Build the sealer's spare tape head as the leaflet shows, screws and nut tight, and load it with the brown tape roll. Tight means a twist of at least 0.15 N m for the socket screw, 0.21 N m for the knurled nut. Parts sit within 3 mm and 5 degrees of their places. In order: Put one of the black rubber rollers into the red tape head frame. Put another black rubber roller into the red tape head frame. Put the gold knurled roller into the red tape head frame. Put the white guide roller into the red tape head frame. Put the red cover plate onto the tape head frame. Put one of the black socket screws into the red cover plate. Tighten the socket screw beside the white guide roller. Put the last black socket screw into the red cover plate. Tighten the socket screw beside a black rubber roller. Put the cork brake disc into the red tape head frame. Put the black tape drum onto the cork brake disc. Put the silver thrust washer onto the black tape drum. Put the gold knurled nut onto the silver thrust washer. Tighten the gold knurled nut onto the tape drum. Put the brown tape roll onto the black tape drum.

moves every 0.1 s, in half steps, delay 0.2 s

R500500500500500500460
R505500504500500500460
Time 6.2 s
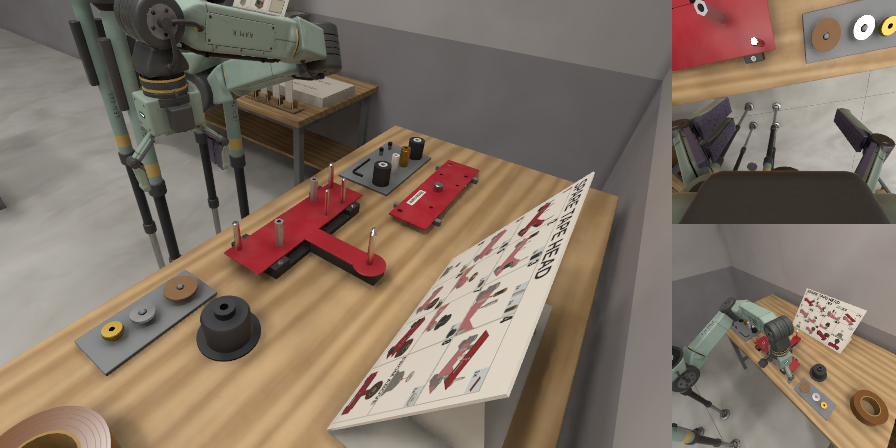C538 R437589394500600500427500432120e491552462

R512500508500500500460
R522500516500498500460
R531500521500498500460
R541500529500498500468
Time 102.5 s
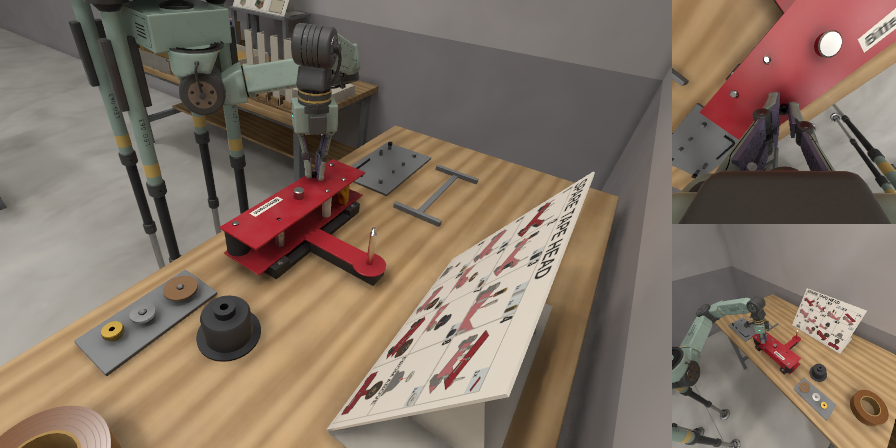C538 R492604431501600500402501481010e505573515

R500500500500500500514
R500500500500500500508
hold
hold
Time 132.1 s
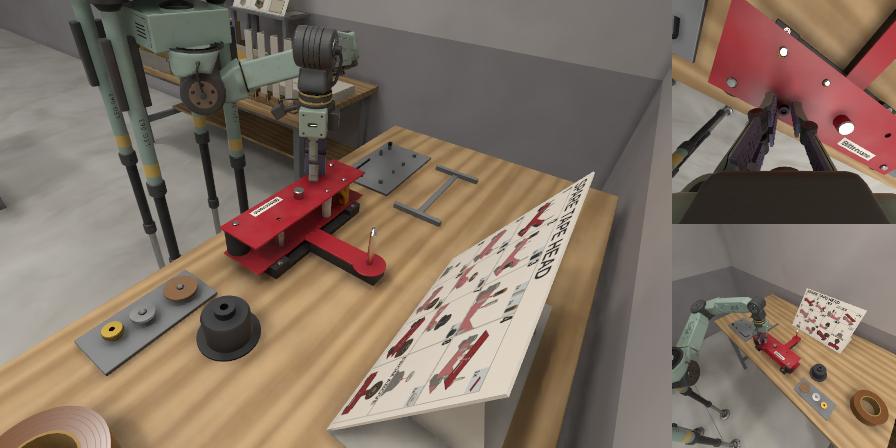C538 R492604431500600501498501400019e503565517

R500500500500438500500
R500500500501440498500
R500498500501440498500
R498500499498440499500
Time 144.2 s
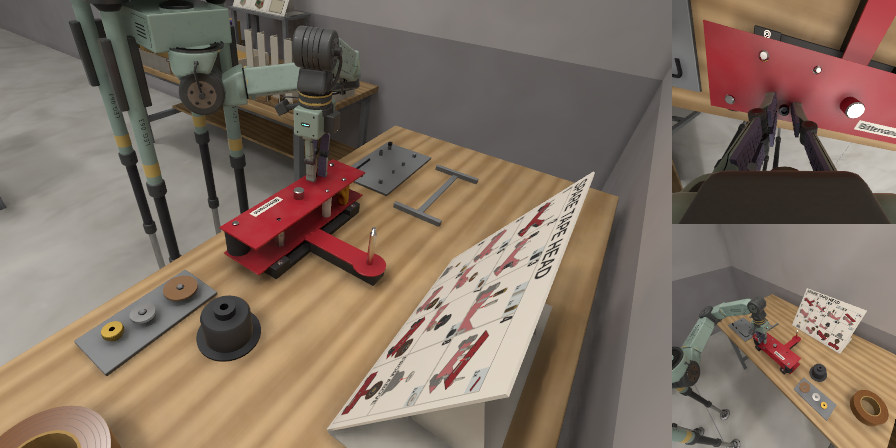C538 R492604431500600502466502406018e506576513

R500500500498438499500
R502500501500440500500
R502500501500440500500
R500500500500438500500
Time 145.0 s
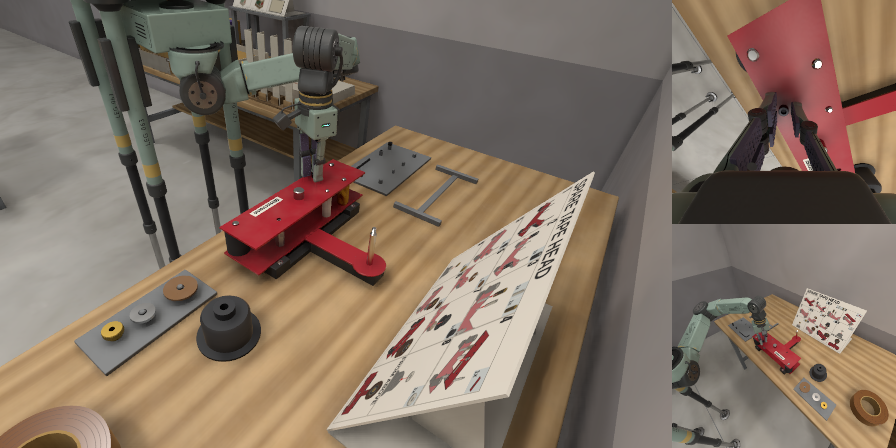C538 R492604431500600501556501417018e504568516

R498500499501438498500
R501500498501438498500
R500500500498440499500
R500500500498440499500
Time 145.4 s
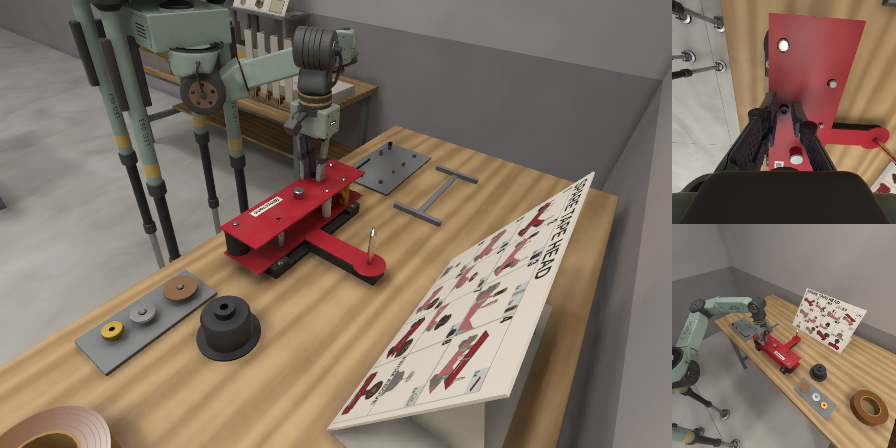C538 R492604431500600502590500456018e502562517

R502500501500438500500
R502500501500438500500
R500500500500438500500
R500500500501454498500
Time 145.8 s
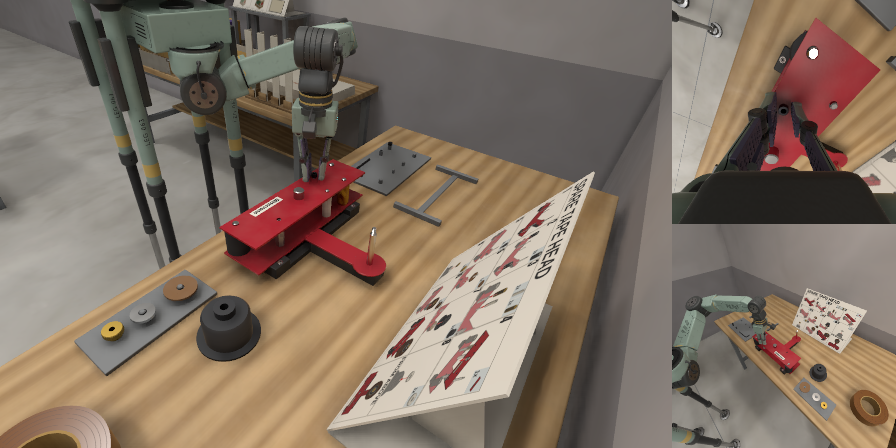C538 R492604431500600501600500501018e500557519

R500500500501480498500
hold
hold
hold
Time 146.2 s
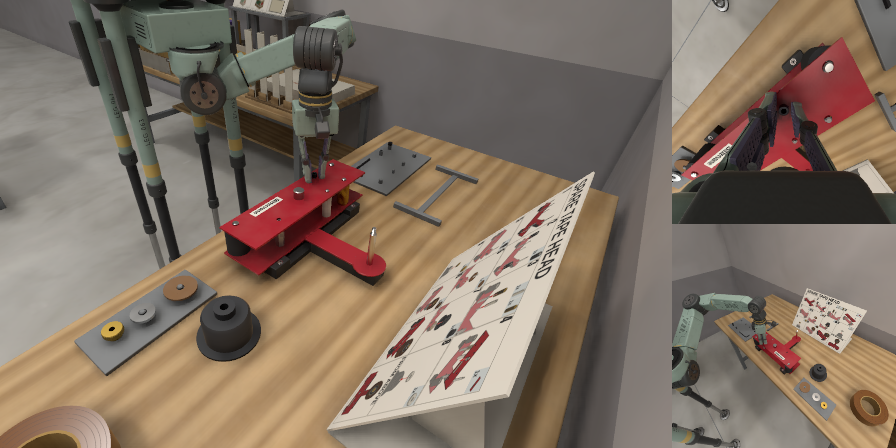C538 R492604431500600502598499522018e499555519

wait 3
R499500502500498500482
hold
R500500500
hold
hold
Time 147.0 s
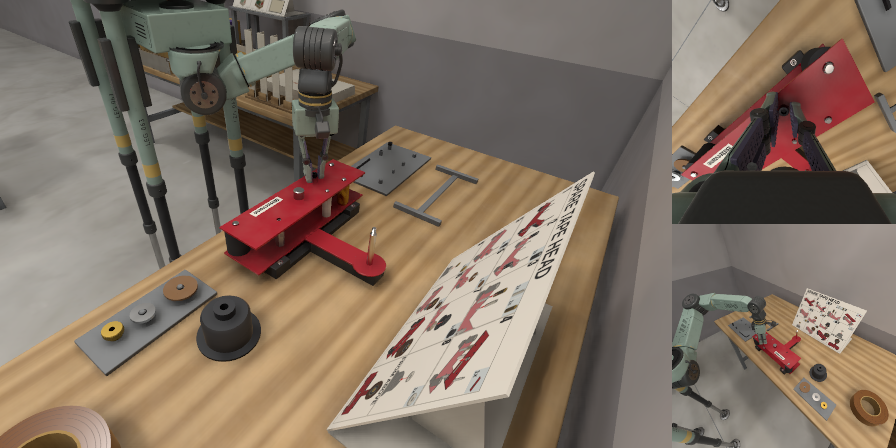C538 R492604431501600502597499522011e499554519

hold
hold
hold
hold
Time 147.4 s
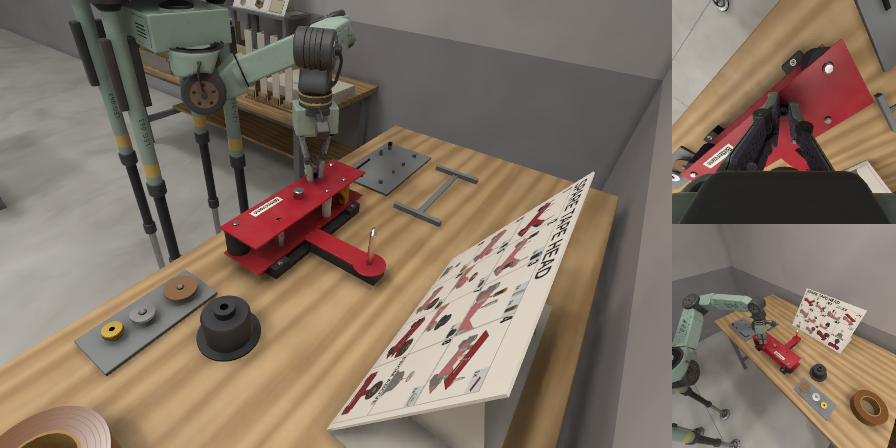C538 R492604431501600502598499522010e499554519

hold
hold
hold
hold
R500500500
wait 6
R500500500499518502500
R500500500499550502500
R500500500500572500500
R500500500500578500500
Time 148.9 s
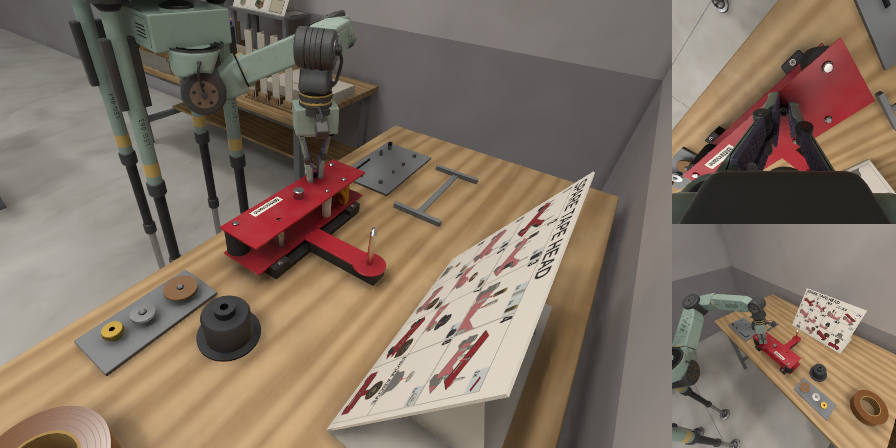C538 R492604431500600501599500512010e500557519

R500500500499578502500
R500500500499578502500
R500500500502578501500
R500500500502580501500
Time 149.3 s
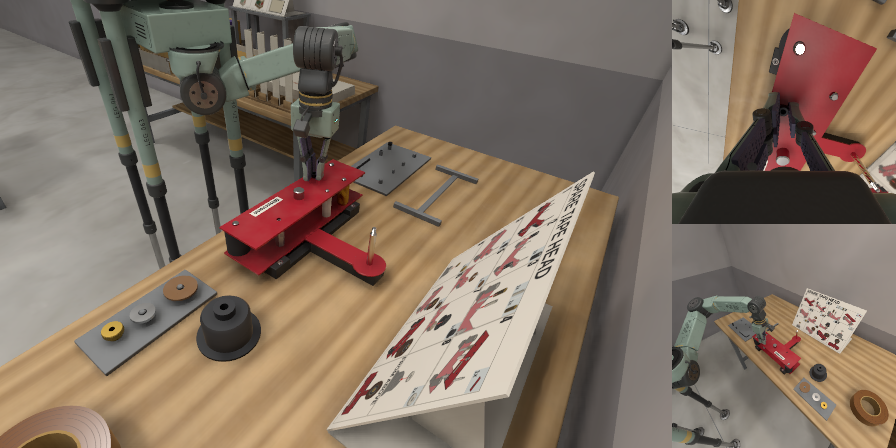C538 R492605431500600501589500454010e502563518

R500500500501580503500
R500500500499578502500
R500500500500580500500
R500500500500578500500
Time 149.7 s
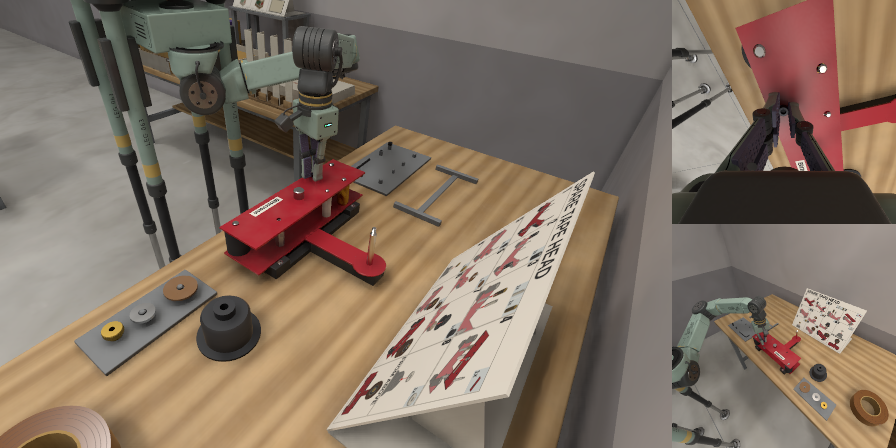C538 R492605431500600502554501416010e504568516

R500500500502578501500
R500500500502578501500
R500500500501580503500
R500500500499578502500
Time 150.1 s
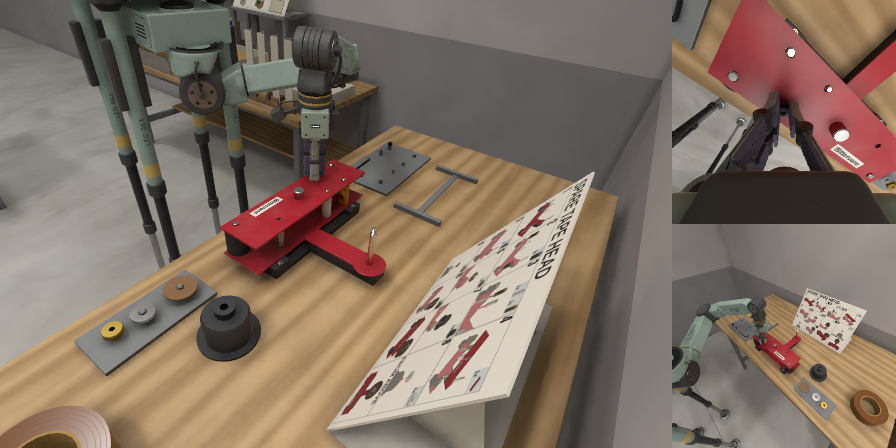C538 R492605431501600501498501400010e505573514

R500500500500578500500
R500500500500578500500
R500500500500578500500
R500500500502578501500
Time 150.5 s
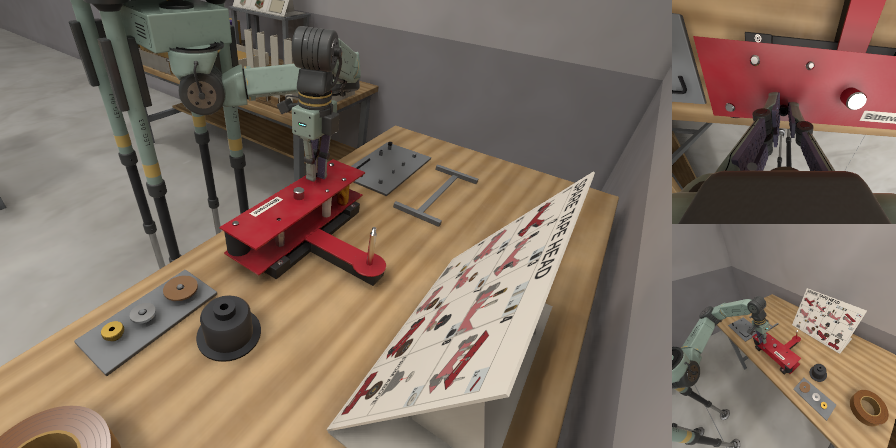C538 R492605431501600501435502424010e506579512

R500500500501580503500
R500500500502562501500
R500500500500530500500
hold
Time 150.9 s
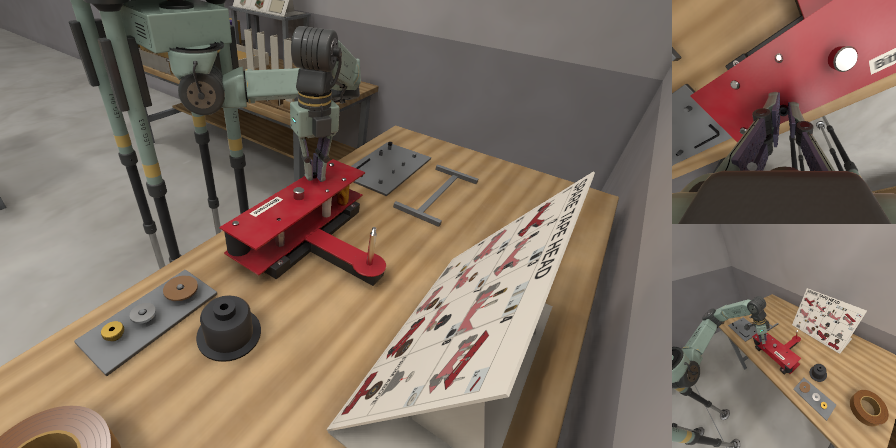C538 R492605431501600501404501471010e506583510

hold
R500500500500500500514
R500500500500500500508
hold
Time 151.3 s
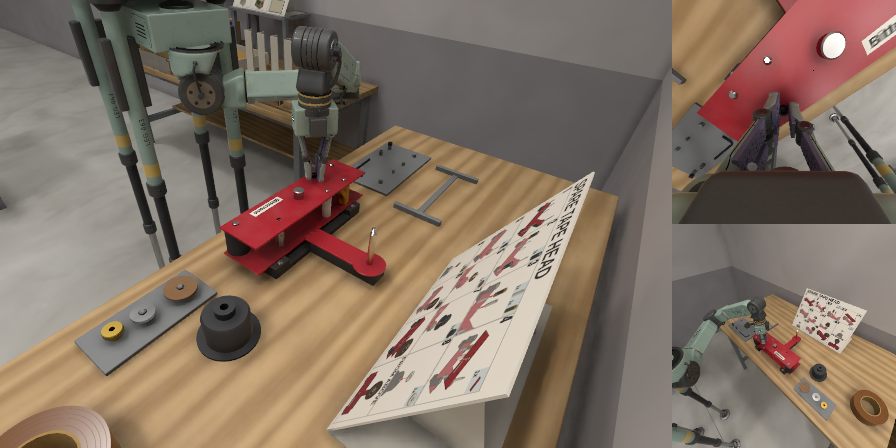C538 R492605431501600501402501478010e506583510

hold
hold
hold
hold
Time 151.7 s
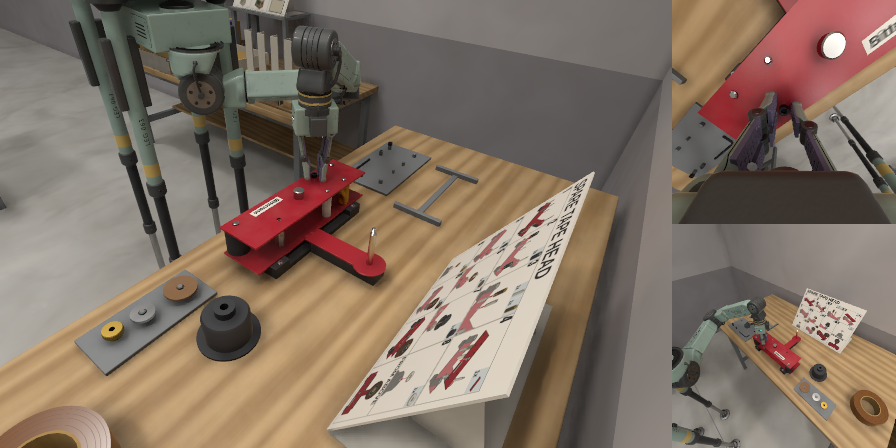C538 R492604431501600501402501478018e506583510

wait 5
R500500500e498488506
hold
hold
hold
R500500500500496500500
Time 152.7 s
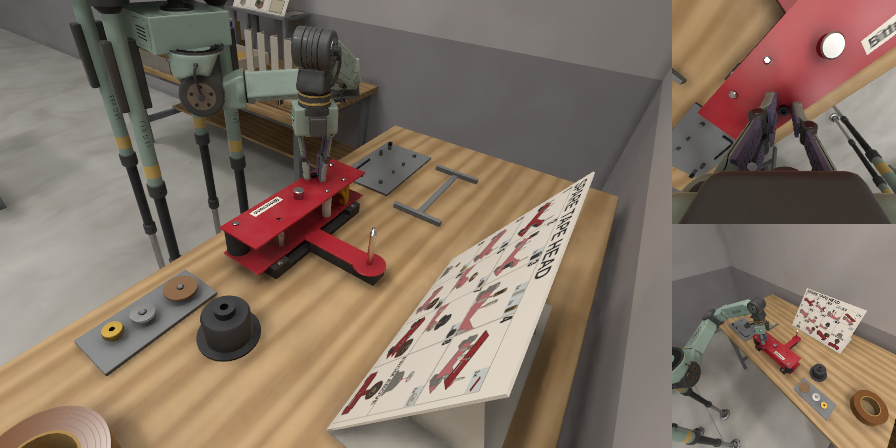C538 R492604431501600501402501478018e506581511

R500500500500474500500
R500500500500450500500
R502500501500440500500
R501500503499438497500
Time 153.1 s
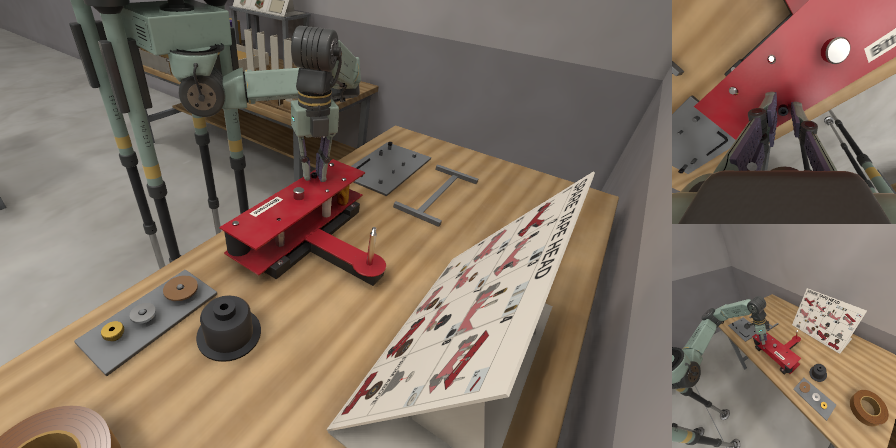C538 R492604431501600501406501465018e506581511

R501500503499438497500
R500500500500440500500
R501500498500440500500
R500500500500440500500
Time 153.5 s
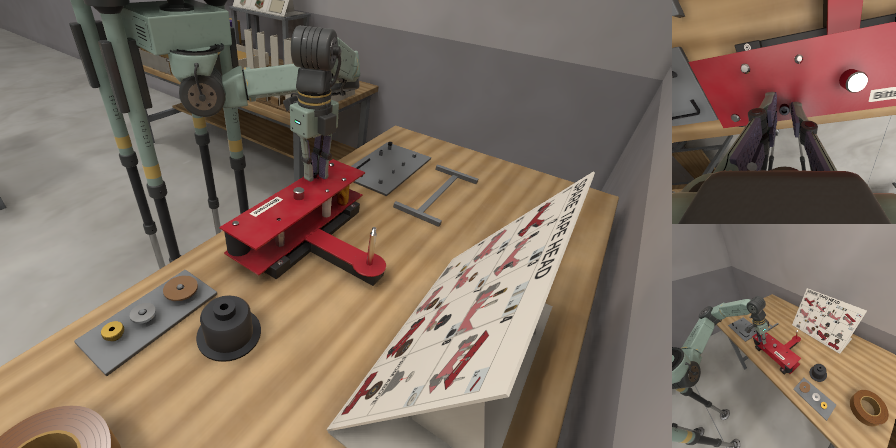C538 R492604431501600501436502423018e505576513

R500500500500440500500
R500500500498438499500
R501500498498438499500
R500500500500440500500
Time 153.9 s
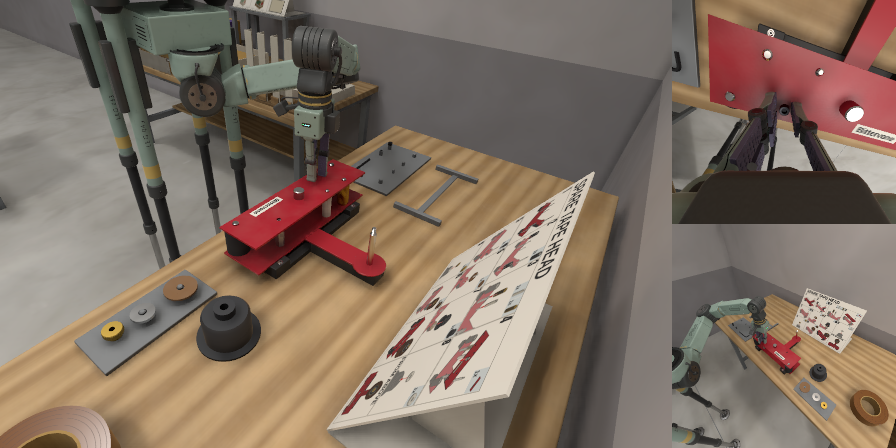C538 R492604431501600501478501403018e504572515

R500500500500440500500
R500500500501440498500
R500500500501438498500
R500500500498438499500
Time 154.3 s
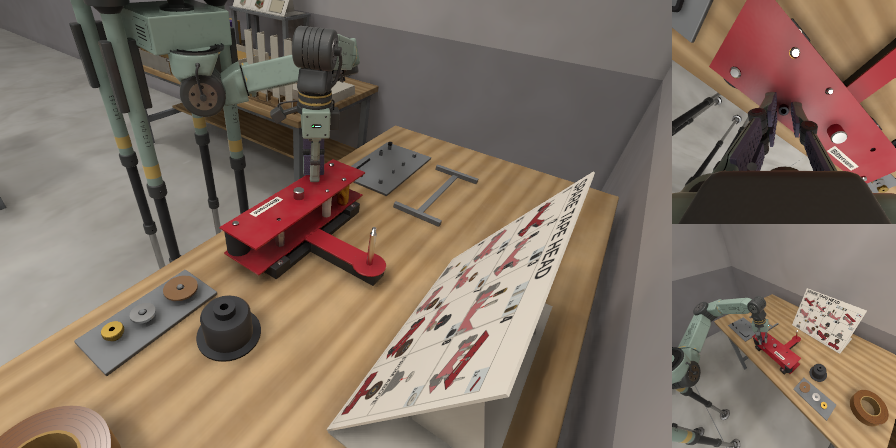C538 R492604431501600502523501403018e503568516

R500500500498438499500
R500500500500438500500
R499500502500440500500
R500500500498440499500
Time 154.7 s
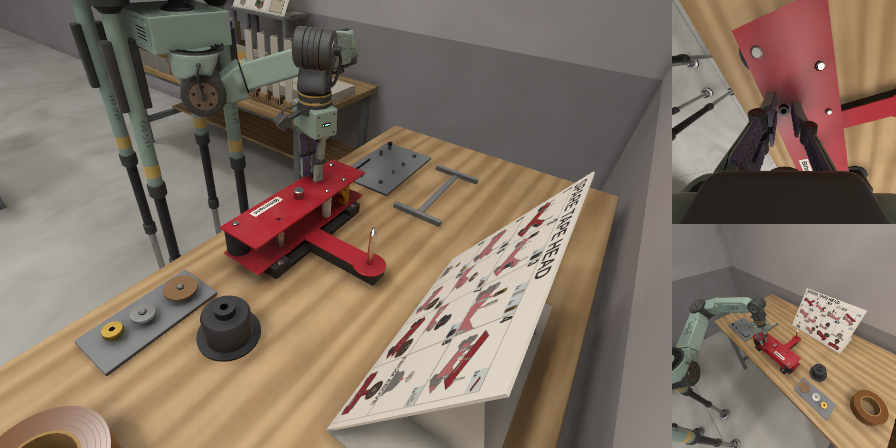C538 R492604431501600501560501420018e502564517

R502500501501440498500
R502500501500438500500
R500500500498438499500
R500500500498438499500
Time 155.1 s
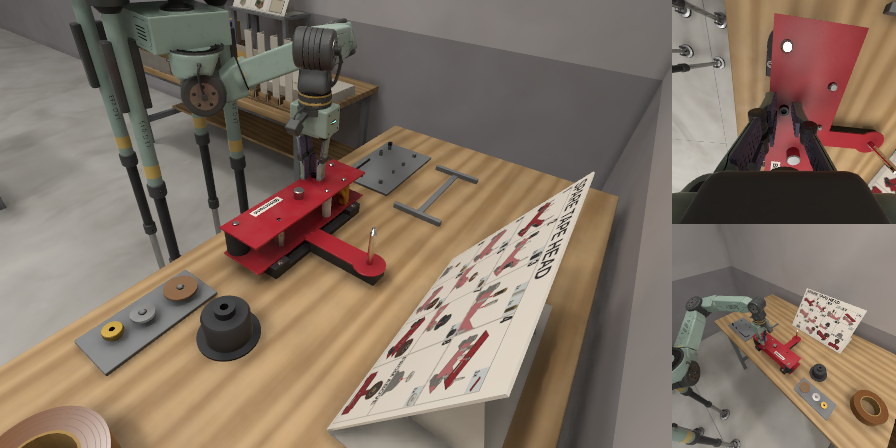C538 R492604431501600502590500455018e500559518

R500500500500440500500
R500500500500438500500
R500500500501444498500
R500500500500466500500
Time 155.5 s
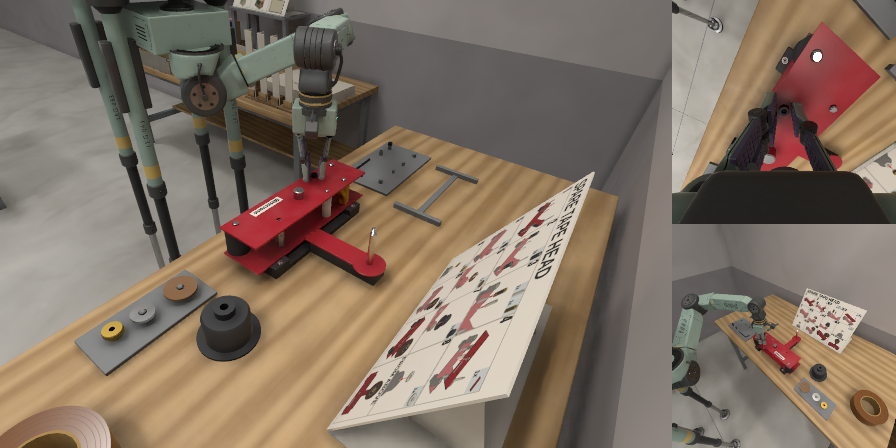C538 R492604431500600501600500507018e497552520

R500500500500488500500
hold
hold
hold
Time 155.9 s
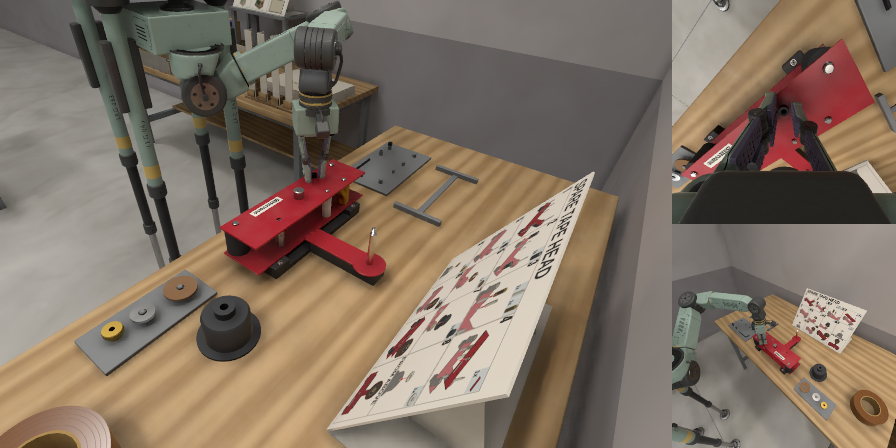C538 R492604431500600502598499522018e496550520

hold
hold
R500500500500500500481
hold
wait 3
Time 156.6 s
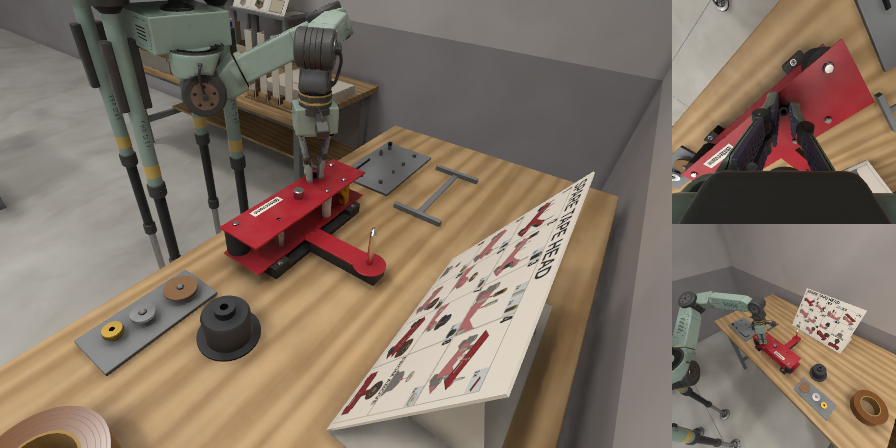C538 R492604431500600502598499522011e496550520

hold
hold
hold
hold
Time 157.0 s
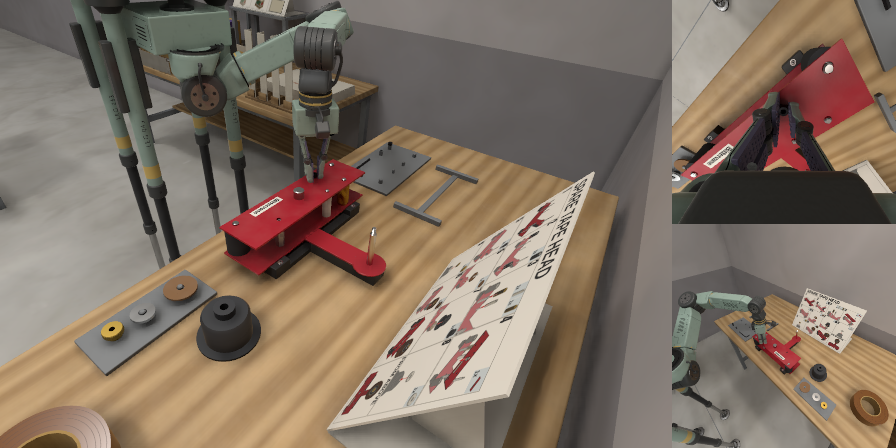C538 R492604431501600502598499522010e496550520

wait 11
R500500500500518500500
R501500498500550500500
R501500498499572502500
R501500498499576502500
R500500500500578500500
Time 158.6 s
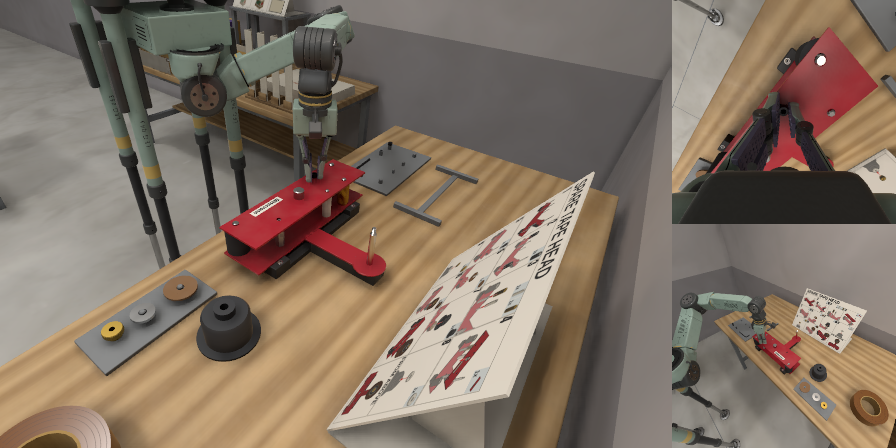C538 R492604431501600502600499497010e498552520

R502500501500580500500
R502500501501578503500
R500500500502578501500
R500500500500578500500
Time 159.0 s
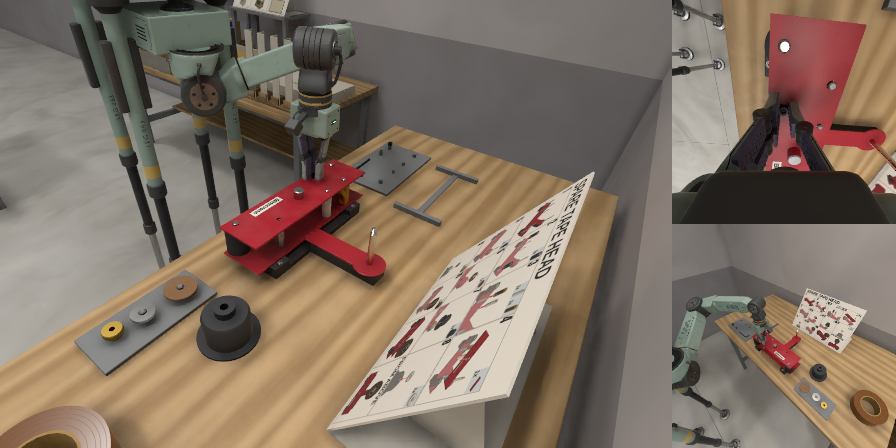C538 R492604431501600501577501436010e501561518

R500500500499580502500
R500500500502580501500
R500498500502580501500
R500498500500580500500
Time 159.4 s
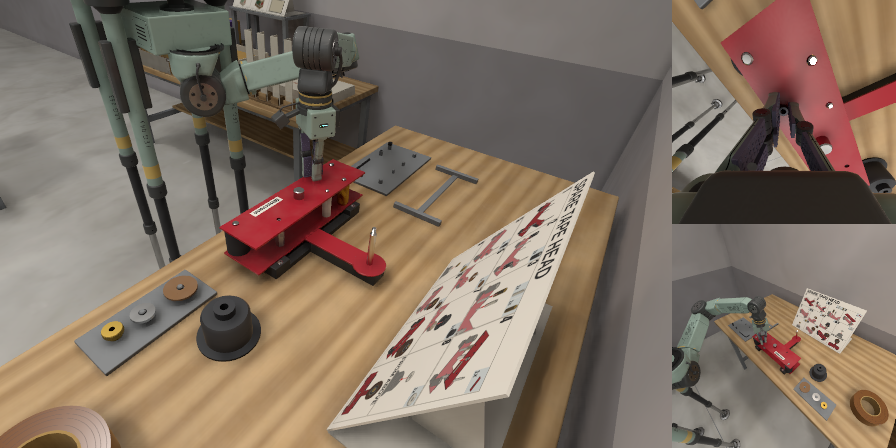C538 R492605431501600501535501406010e503566517

R500498500499578502500
R500498500501578503500
R500498500502578501500
R500498500500580500500
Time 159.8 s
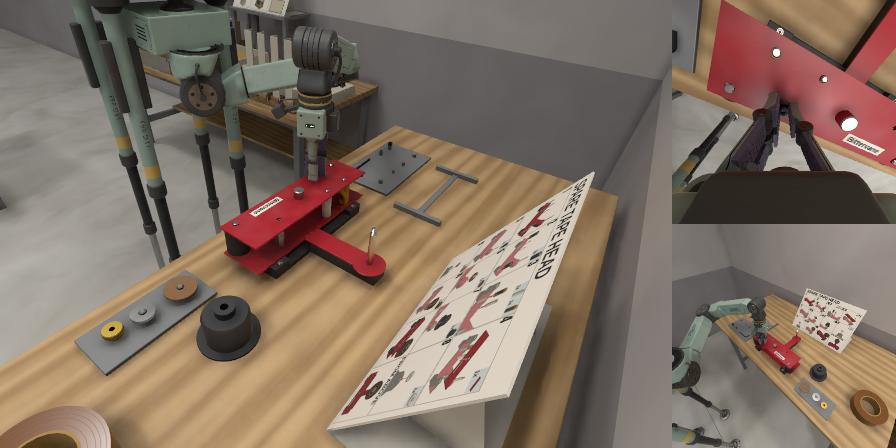C538 R492605431501600501468501405010e505573514

R502498501500580500500
R499498502500578500500
R499498502499578502500
R499500502501578503500
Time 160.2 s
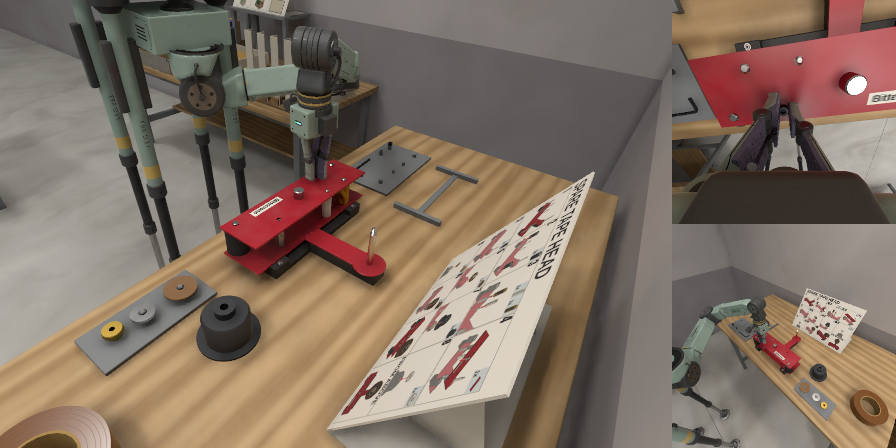C538 R492605431501600501420501439010e506578512

R499500502502560501500
R500498500500530500500
hold
hold
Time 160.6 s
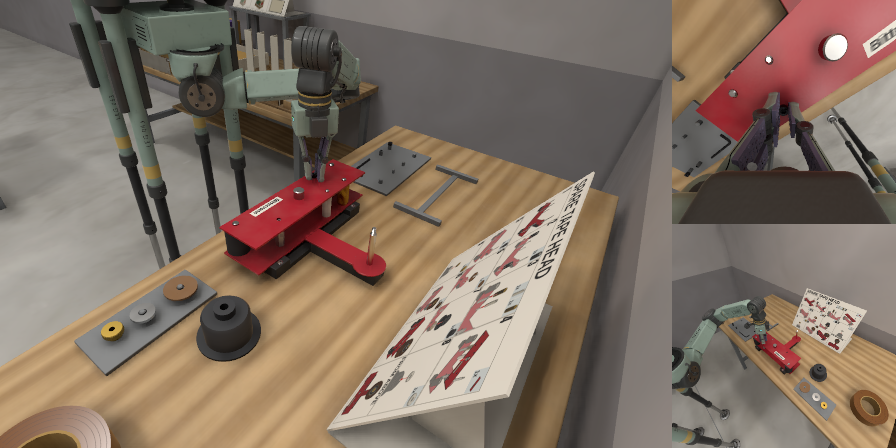C538 R492605431501600501403501477010e506581511

R500500500500500500514
R500500500500500500508
hold
hold
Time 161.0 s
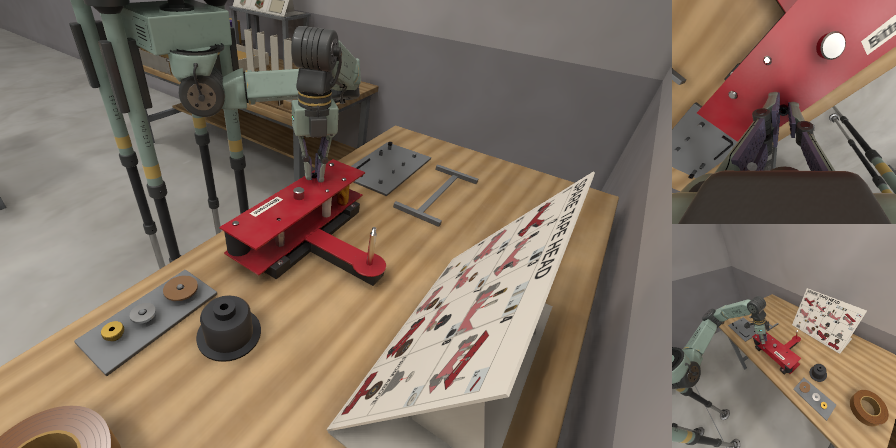C538 R492605431501600501402501478017e506582511

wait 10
R500500500
Re498488506
hold
hold
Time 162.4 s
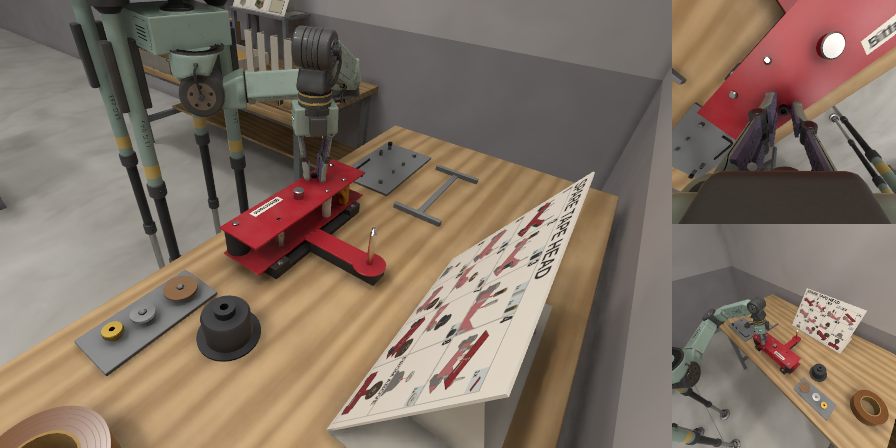C538 R492604431500600501402501478018e506581511

hold
R502498501500486500500
R502498501500462500500
R500500500500444500500
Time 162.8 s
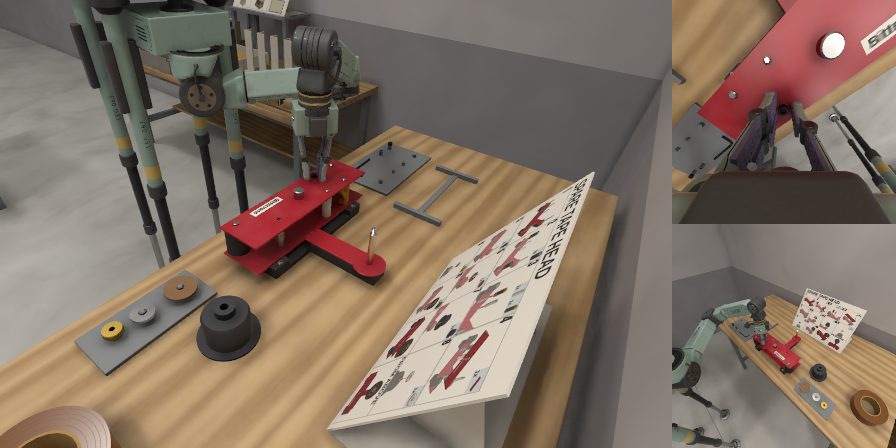C538 R492604431500600501403501477019e506580512

R500500500501438498500
R500500500499438497500
R499500502498438499500
R499500502500438500500
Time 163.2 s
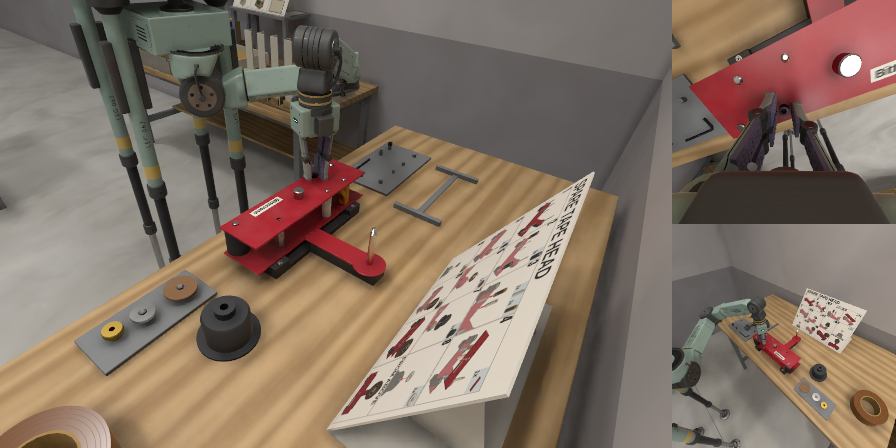C538 R492604431501600501420502440019e505576513

R500500500500438500500
R501500498500440500500
R501500498498440499500
R500500500498440499500
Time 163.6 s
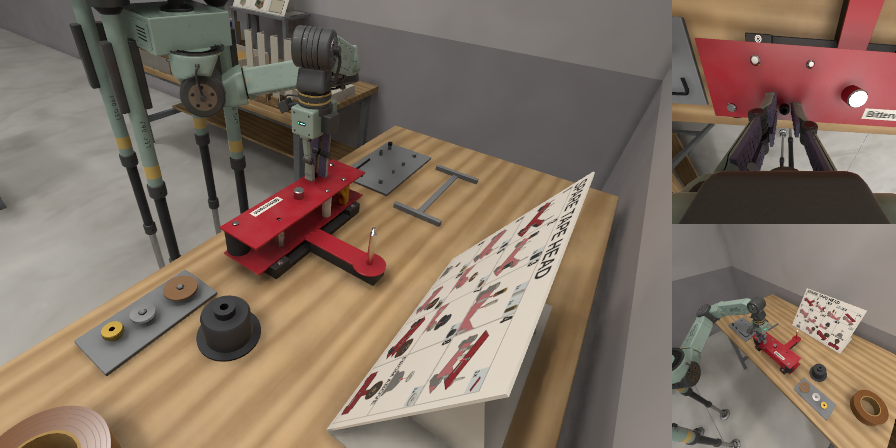C538 R492604431501600501451502413019e505573515

R500500500500440500500
R500500500500438500500
R500500500500438500500
R499500502500438500500
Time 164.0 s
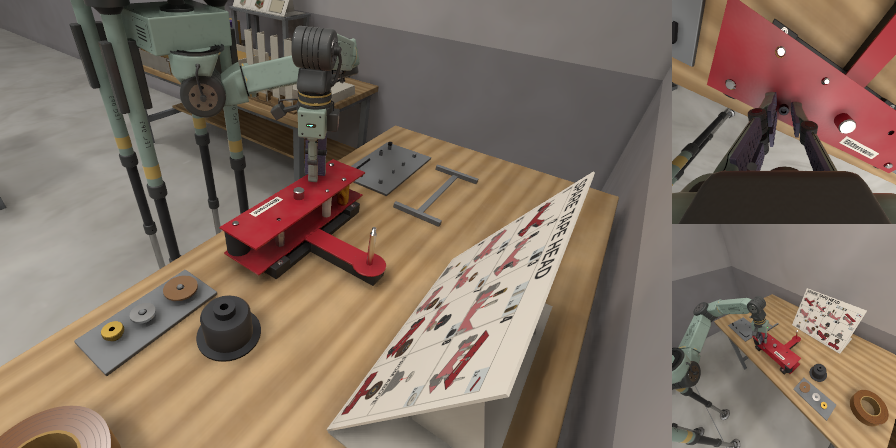C538 R492604431501600501494501400019e504569516

R500500500499438497500
R500500500499440497500
R500500500500440500500
R500500500500440500500
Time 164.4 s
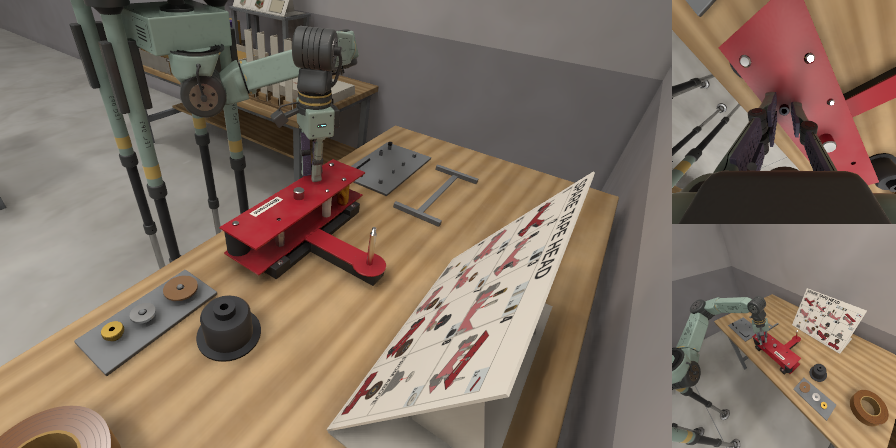C538 R492604431501600501541501409019e502564517

R500500500500440500500
R500500500498440499500
R500500500498440499500
R500500500500440500500
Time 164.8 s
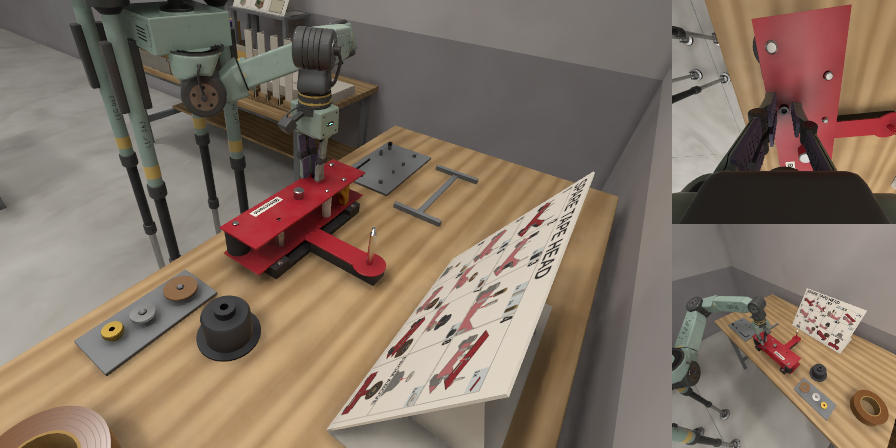C538 R492604431501600502577501436019e500559518

R500500500501438498500
R500500500501438498500
R500500500500438500500
R502500501498438499500
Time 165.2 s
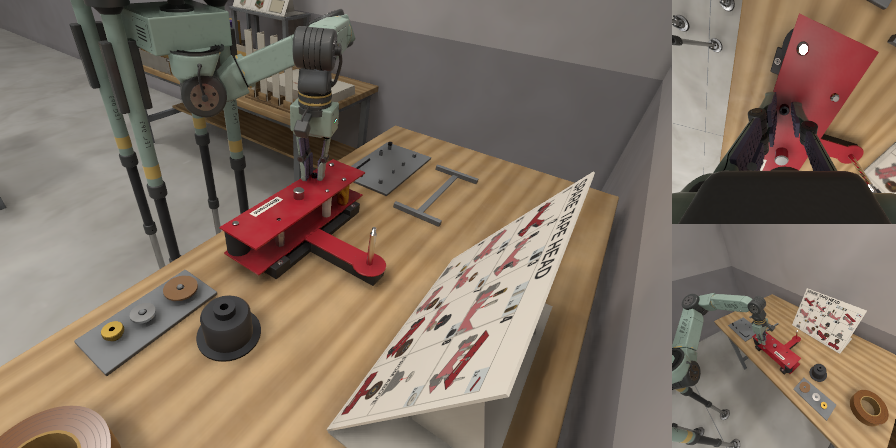C538 R492604431501600502599499483019e497552519

R502500501498454499500
R500500500500478500500
hold
hold
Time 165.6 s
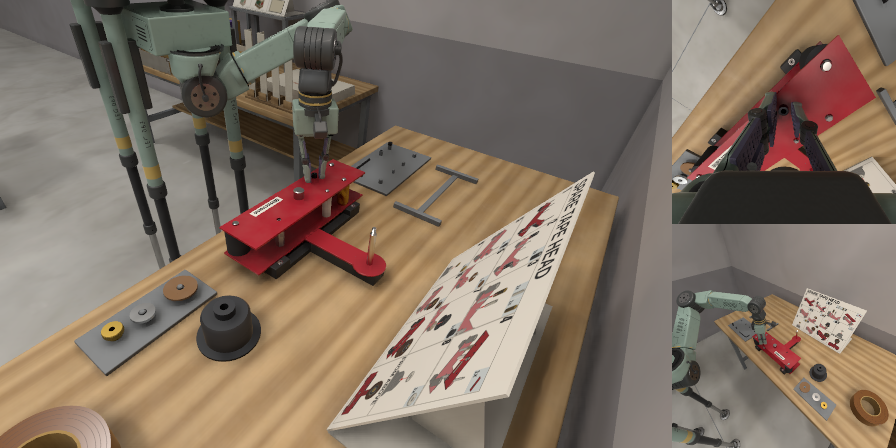C538 R492604431500600501598499522019e495548520

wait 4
R500500500500500500481
hold
hold
hold
